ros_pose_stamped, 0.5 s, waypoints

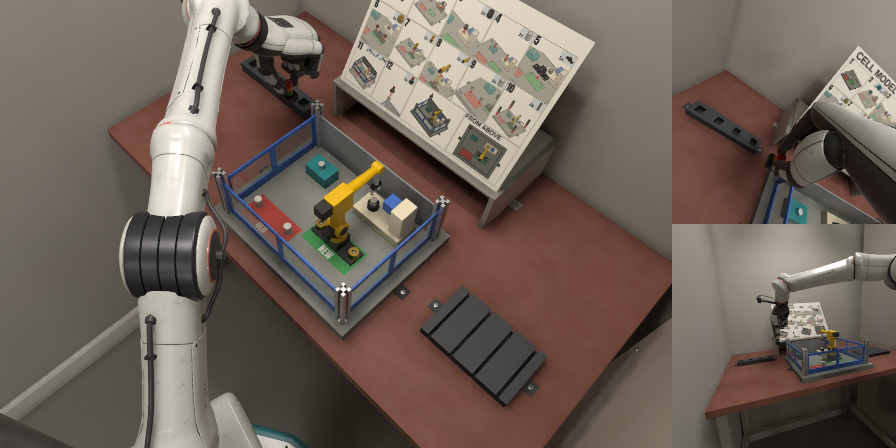R 555 616 168, 3 1 -100, 98 20 3, 1, tips 21 50 177, 23 82 178, 9 62 91, -14 59 81, -31 59 73. Base. Camera 200 -142 956, 28 45 -85, 85 -52 0
pose: {position: {x: 0.5547, y: 0.6161, z: 0.1682}, orientation: {x: 0.631, y: 0.775, z: 0.010, w: 0.008}}
gripper: {position: 0.0010}
thumb: {thumb_x: 0.0214, thumb_y: 0.0497, thumb_z: 0.1766}
index: {index_x: 0.0230, index_y: 0.0817, index_z: 0.1784}
middle: {middle_x: 0.0092, middle_y: 0.0623, middle_z: 0.0912}
ring: {ring_x: -0.0142, ring_y: 0.0589, ring_z: 0.0807}
little: {little_x: -0.0308, little_y: 0.0593, little_z: 0.0731}
base: {forward: 0.0000, left: 0.0000, turn_left: 0.000}

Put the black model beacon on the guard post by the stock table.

pose: {position: {x: 0.5834, y: 0.5529, z: 0.2154}, orientation: {x: 0.628, y: 0.779, z: 0.007, w: 0.008}}
gripper: {position: 0.0000}
thumb: {thumb_x: 0.0234, thumb_y: 0.0659, thumb_z: 0.1717}
index: {index_x: 0.0254, index_y: 0.0658, index_z: 0.1726}
middle: {middle_x: 0.0092, middle_y: 0.0643, middle_z: 0.0892}
ring: {ring_x: -0.0148, ring_y: 0.0606, ring_z: 0.0797}
little: {little_x: -0.0303, little_y: 0.0593, little_z: 0.0727}
base: {forward: -0.0001, left: 0.0003, turn_left: 0.000}
